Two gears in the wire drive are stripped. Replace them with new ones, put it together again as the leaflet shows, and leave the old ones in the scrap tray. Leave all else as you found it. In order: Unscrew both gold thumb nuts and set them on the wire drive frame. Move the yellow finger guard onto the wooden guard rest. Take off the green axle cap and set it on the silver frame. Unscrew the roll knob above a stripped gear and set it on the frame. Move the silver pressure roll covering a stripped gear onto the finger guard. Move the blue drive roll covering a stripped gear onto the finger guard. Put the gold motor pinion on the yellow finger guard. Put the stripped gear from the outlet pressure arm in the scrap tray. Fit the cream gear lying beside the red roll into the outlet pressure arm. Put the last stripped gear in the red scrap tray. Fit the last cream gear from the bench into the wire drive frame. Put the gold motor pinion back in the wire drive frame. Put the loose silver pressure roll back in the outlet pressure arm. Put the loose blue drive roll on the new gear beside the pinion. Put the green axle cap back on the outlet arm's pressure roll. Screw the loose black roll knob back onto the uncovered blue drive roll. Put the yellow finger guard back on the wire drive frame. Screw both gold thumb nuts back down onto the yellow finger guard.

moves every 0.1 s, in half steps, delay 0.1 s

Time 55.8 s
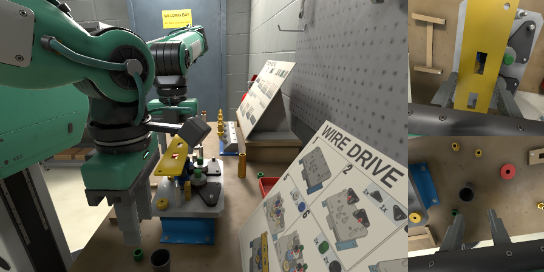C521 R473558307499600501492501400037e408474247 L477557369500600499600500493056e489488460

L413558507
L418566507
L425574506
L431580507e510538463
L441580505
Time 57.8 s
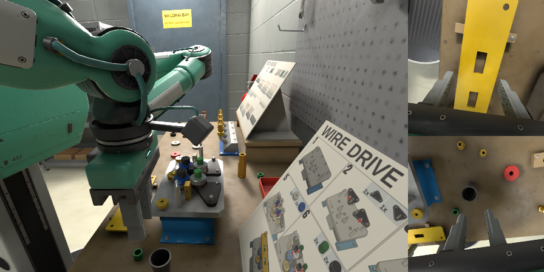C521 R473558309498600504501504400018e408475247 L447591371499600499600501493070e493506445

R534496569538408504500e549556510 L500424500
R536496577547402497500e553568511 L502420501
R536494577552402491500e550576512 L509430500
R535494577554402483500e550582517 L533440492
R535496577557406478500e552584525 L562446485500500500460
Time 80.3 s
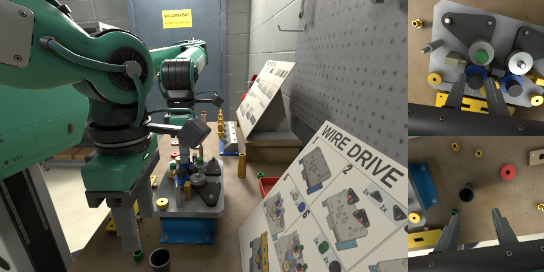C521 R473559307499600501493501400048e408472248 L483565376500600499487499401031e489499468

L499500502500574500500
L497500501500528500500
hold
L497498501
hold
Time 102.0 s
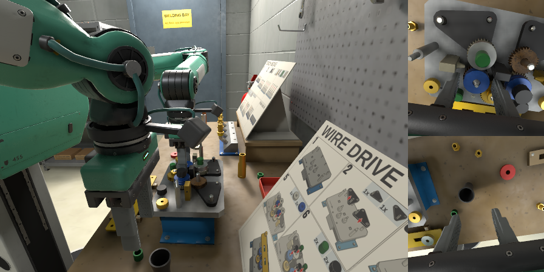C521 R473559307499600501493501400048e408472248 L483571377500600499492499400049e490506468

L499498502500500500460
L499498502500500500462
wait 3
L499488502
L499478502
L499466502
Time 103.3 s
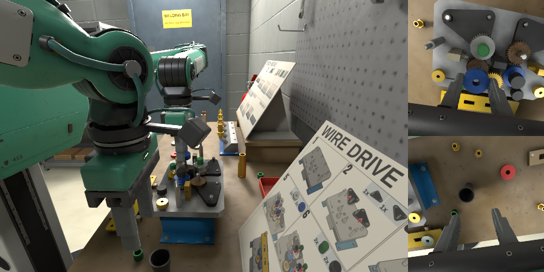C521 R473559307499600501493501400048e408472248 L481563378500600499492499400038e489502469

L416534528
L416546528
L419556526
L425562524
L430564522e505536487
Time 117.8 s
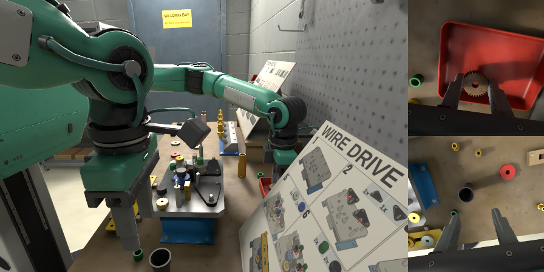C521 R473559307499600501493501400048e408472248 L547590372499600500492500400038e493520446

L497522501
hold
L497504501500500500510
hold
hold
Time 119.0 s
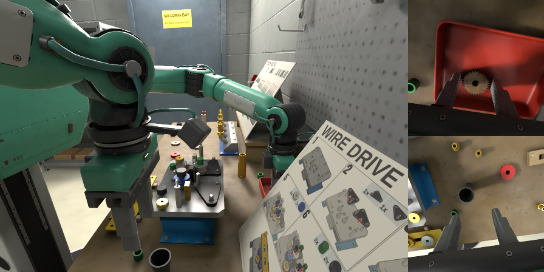C521 R473559307499600501493501400048e408472248 L547591372500600499492499400048e493521446

L481412528
L470412545
L460426565
L452444579e485468589
L445470589e479480597
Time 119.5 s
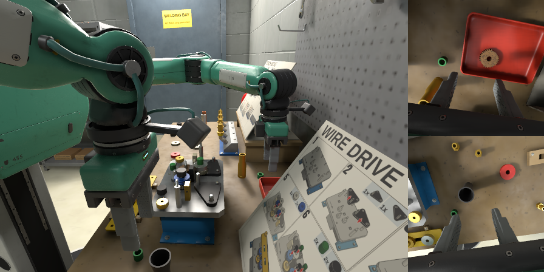C521 R472559307499600501493501400048e408472248 L541571381500600499492499400056e492511460

L441488591e473490596
L440500595
L440498595
L440496595
L440500595
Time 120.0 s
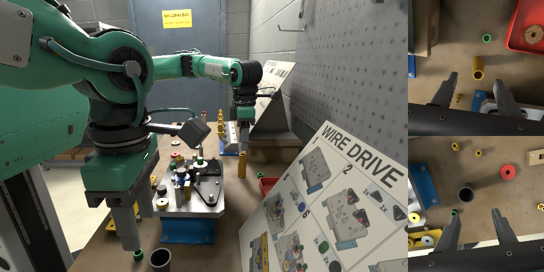C521 R473559307499600501493501400048e407473248 L526568404500600499492499400056e484508486

L440500595
L440500595
L440498595
L440500595e430504579
L440500595e426504574
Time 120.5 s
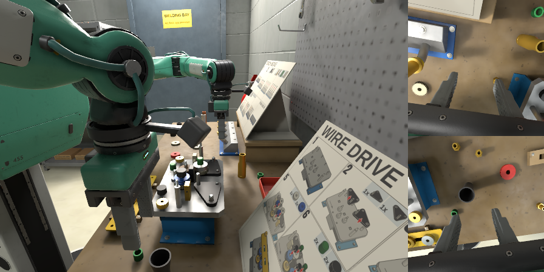C521 R473559307499600501493501400048e408473248 L510568428500600499492499400056e468509511

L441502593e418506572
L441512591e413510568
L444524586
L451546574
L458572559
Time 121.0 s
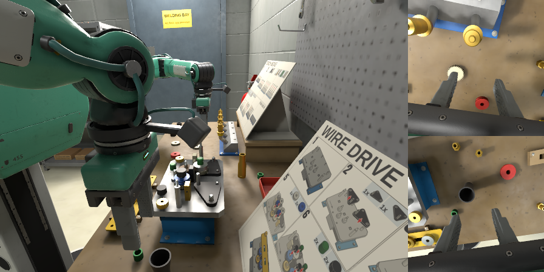C521 R473559307499600501493501400048e408472248 L495570452500600499492499400056e445512530

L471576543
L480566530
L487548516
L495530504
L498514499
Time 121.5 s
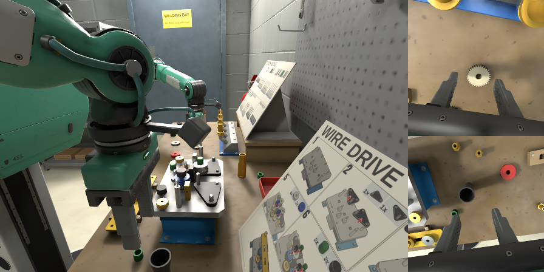C521 R473559307499600501493501400048e408472248 L488587463500600499492499400056e434515536

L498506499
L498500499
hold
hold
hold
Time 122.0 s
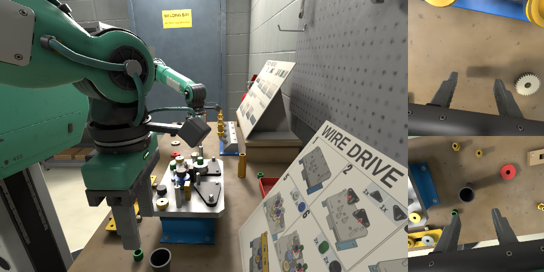C521 R473559307499600501493501400048e408472248 L488590463500600499492499400056e435515535

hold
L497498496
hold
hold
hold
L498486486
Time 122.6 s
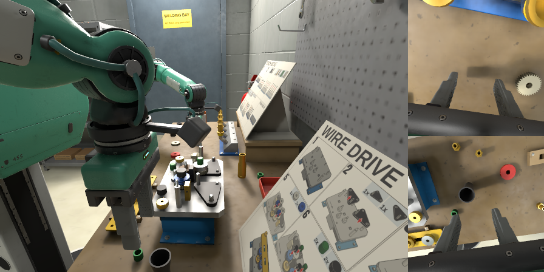C521 R473559307499600501493501400048e408472248 L488590463500600499492499400056e435515535

L499474468
L496468437
L496470412e572494461
L496490408e581494452
L496514421
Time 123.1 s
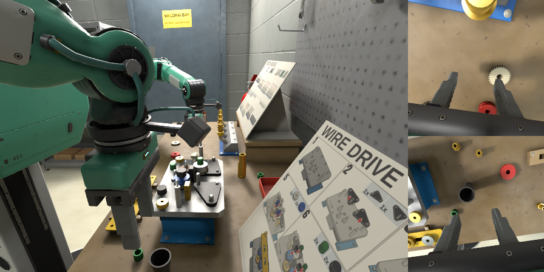C521 R473559307499600501493501400048e408472248 L488584448500600499492499400056e444515531

L496526455
L498524483
L496516498
hold
L497500501
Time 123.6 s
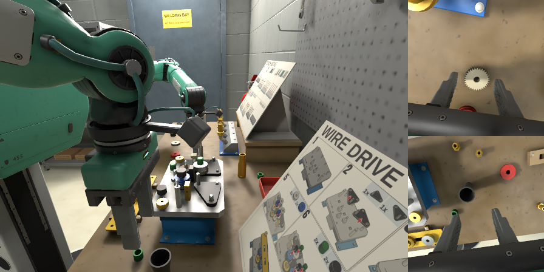C521 R473559307499600501493501400048e408472248 L488590440499600499492499400056e454516524

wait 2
L498498499
L498500499
L497510496
L494520495
L494522495
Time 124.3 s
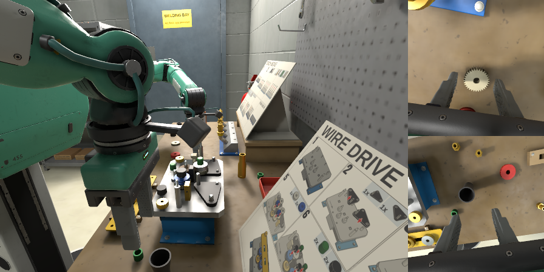C521 R473559307499600501493501400048e408472248 L488591440499600499492499400056e454516524

L496516498
L497508501
hold
L498498499
L498498499500500500460
L498498499500500500460
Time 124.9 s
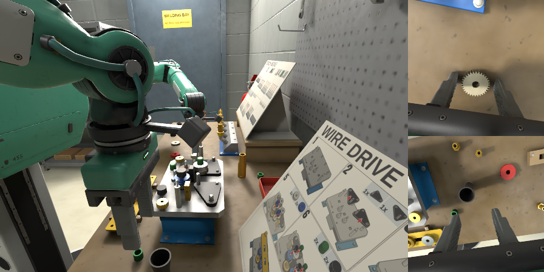C521 R473559307499600501493501400048e408472248 L487595440499600499492499400056e455517523

L498498499500500500460
L498498499500500500461
hold
hold
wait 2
L499482497
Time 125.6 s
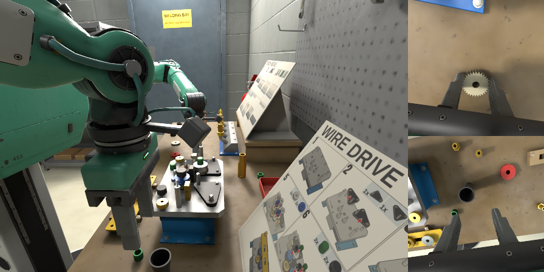C521 R473559307499600501493501400048e408472248 L487595440499600499492499400038e455517523

L499464493
L498438481
L500418469
Re505502503 L501406458e532470474
L502406449e539464464
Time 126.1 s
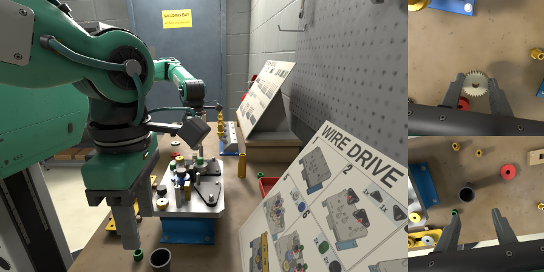C521 R473559307499600501493501400048e408472248 L488581435499600499492499400038e456515522

Re504502502 L502414436e550468451
L502426422e560470436
L504440410
L503454403
L503458398
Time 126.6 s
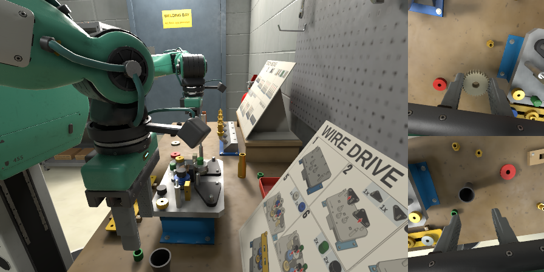C521 R473559307499600501493501400048e408473248 L489562416499600500492500400038e470506508

L503464398
L504476396
L503490394e548486399
L503504394499500497500
L505512395
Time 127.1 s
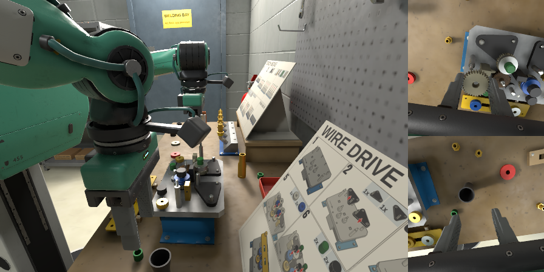C521 R473559307499600501493501400048e408472248 L491555389499600500492500400038e484501483

L504520396
L504520401
L502522413
L502522431
L501522460e505508460
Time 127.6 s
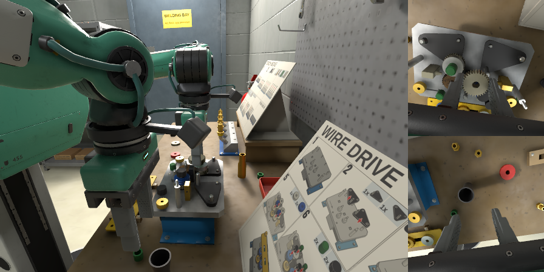C521 R473559307499600501493501400048e408472248 L493561363499600500492500400038e492502457

L500520487
L500512500
L499506502
hold
hold
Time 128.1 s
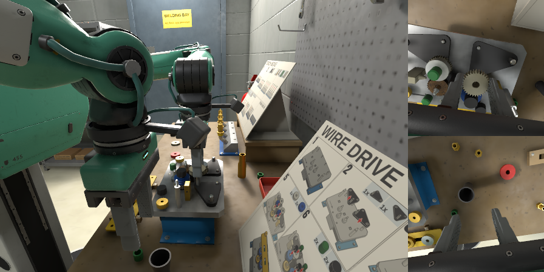C521 R472559307499600501493501400048e408472248 L493565359500600500492500400038e492504451

hold
hold
hold
L498498504
L499498506
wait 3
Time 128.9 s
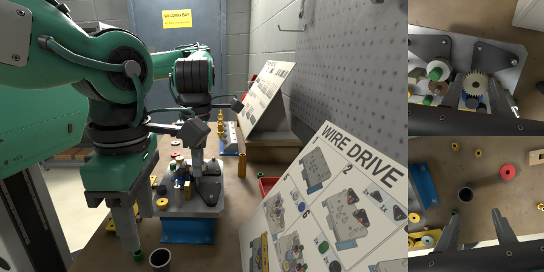C521 R473559307499600501493501400048e408472248 L493565360500600500492500400038e492504452

L497504501
L497510501
L497518501
L497524501
L497530501
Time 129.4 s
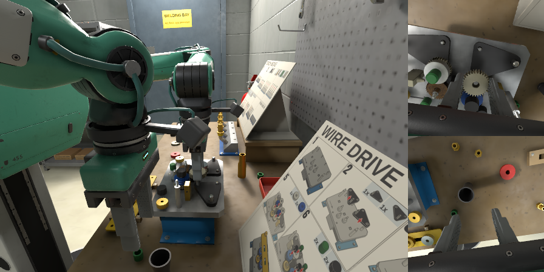C521 R473559307499600501493501400048e408472248 L493568360500600500492500400038e492505452

L499530502
L499524502
L499514502
L499504502
L499502502
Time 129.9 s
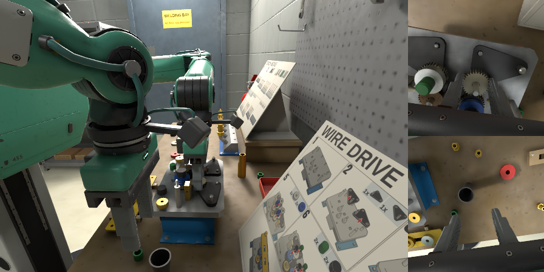C521 R472559307499600501493501400048e408472248 L493574360500600500492500400038e493509451

hold
hold
L499502502500500500510
hold
hold
hold
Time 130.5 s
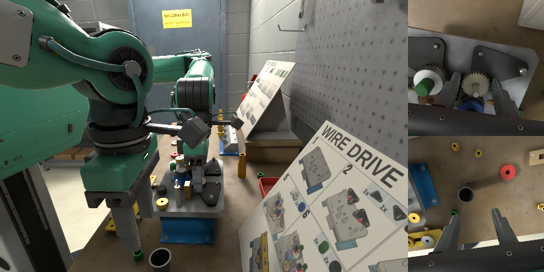C521 R473559307499600501493501400048e408472248 L493574360499600500492500400048e493509451

L497490501
L497478501
L497462501
L499444502
L494440511
L485452524
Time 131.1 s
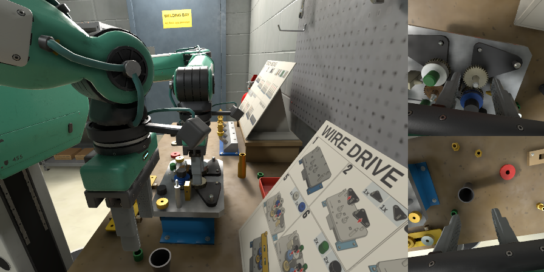C521 R473559307499600501493501400048e408472248 L493567360500600500492500400048e493506452

L473470544
L462486566
L459500571e489496564
L467512559
L477518540
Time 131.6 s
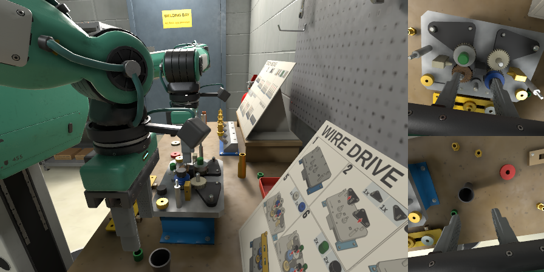C521 R473559307499600501493501400048e408472248 L486560372500600499492499400048e491502464

L488520519
L495516504
L498508499
L498502499
hold
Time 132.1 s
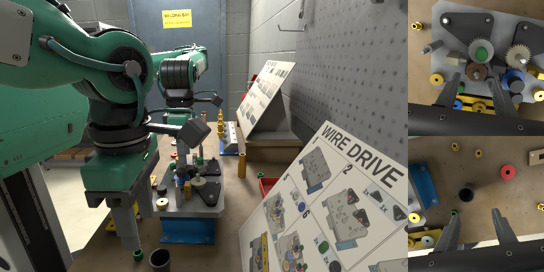C521 R473559307499600501493501400048e408472248 L483565377500600500492500400048e490504468

hold
L499510502
L499524502
L499534502
L497536501
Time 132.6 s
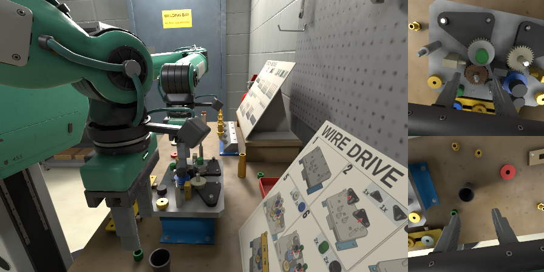C521 R473559307499600501493501400048e408472248 L483568377499600500492500400048e490505468

L497528501
L497518501
hold
hold
L499498502500500500460
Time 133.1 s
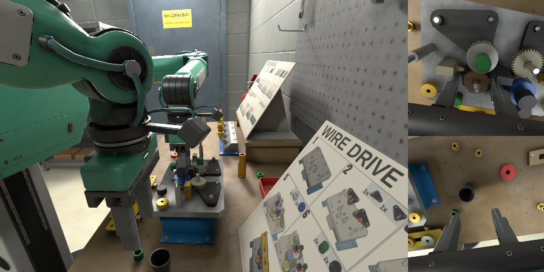C521 R473559307499600501493501400048e408472248 L483574377499600500492500400048e490509468

L499498502500500500460
L497498501500500500460
L497498501500500500490
L497498501498500499490
L499498502498500499490
L499498502500500500500
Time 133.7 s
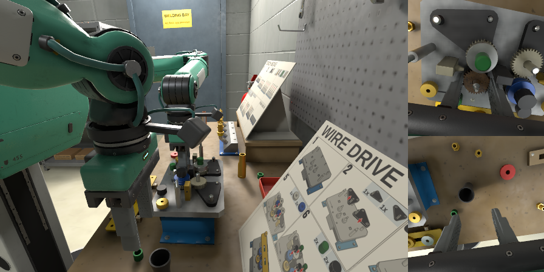C521 R473559307499600501493501400048e408472248 L483574377500600499492499400038e490509468

hold
hold
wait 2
L499486502
L499470502
L499456502
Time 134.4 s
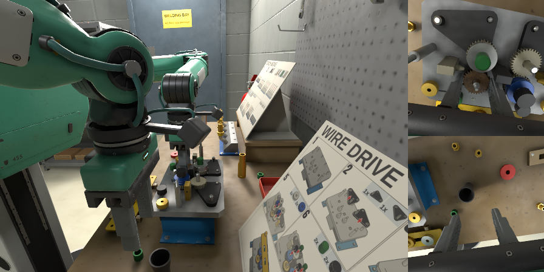C521 R473559307499600501493501400048e408472248 L483572377499600499492499400038e490509468

L499450502
L499454502
L506462501e498478499
L532472494e500486491
L565480488e502492488
